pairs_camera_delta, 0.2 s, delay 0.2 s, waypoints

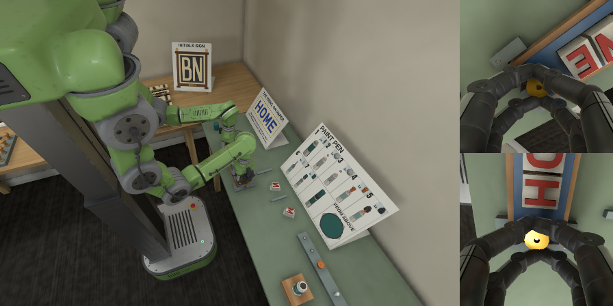R 62 121 1028, 2 63 78, 91 -34 26, 0, tips 19 -8 147, 18 3 145, -18 7 146, -18 -1 144. L -2 -23 1145, 2 63 78, -32 74 -59, 0, tips 19 1 144, 18 -7 147, -18 -3 144, -18 8 148. Base. Camera 920, -1 -63 -78

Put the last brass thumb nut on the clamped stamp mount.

R: position x=+0 y=-4 z=-6 rotation rx=-0.7 ry=-33.4 rz=-41.6 grip=+18 thumb thumb_x=-1 thumb_y=-8 thumb_z=-1 index index_x=+0 index_y=+14 index_z=+2 middle middle_x=+0 middle_y=+10 middle_z=+0 ring ring_x=+0 ring_y=-17 ring_z=+2 | L: position x=+0 y=-5 z=-7 rotation rx=-1.1 ry=-33.8 rz=-41.4 grip=+20 thumb thumb_x=-1 thumb_y=+17 thumb_z=+2 index index_x=+0 index_y=-10 index_z=-1 middle middle_x=+0 middle_y=-14 middle_z=+3 ring ring_x=+0 ring_y=+10 ring_z=-1 | base forward=+0 left=+0 turn_left=+0.0
